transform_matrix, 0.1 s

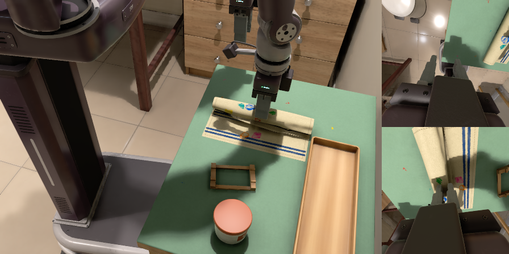R 409 -58 48, 0 0 -100, -14 -99 0, 12. L 346 134 116, 5 -1 -100, -17 -99 0, 40. Base. Camera 348 -676 651, -11 66 -74, 99 16 0
right matrix: 0.990 -0.144 0.002 0.409 -0.144 -0.990 0.001 -0.058 0.002 -0.001 -1.000 0.048; gripper: 0.012
left matrix: 0.984 -0.168 0.051 0.346 -0.168 -0.986 -0.013 0.134 0.052 0.004 -0.999 0.116; gripper: 0.040
base: 0.000 0.000 0.000

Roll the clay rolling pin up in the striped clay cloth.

right matrix: 0.989 -0.145 0.000 0.408 -0.145 -0.989 -0.004 -0.063 0.000 0.004 -1.000 0.046
